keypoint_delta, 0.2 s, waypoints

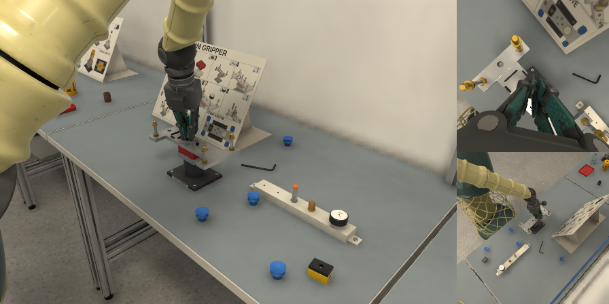R -107 449 931, 5 98 21, 97 1 -25, 8. Camera 576, 0 48 87, 100 1 0

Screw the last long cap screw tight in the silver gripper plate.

R496502503531501493508500482
